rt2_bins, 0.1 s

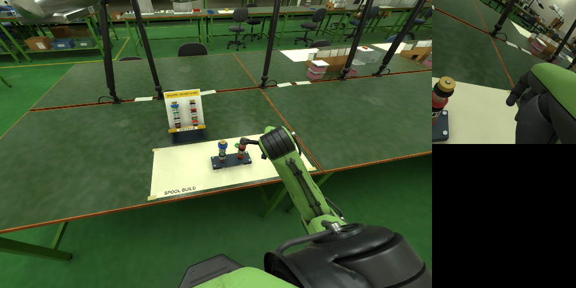R 443 -330 203, 14 -13 -98, 74 -64 19, 41, tips 14 9 117, 15 86 118, 7 44 74, -10 40 66. Base. Head -18 48. Camera 125 -25 663, 64 -21 -74, -31 -95 0

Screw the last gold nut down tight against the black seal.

0 128 128 128 128 128 128 145 128 128 128 128 128 128 128 128 128 128 128 128 128 128 128 128 128
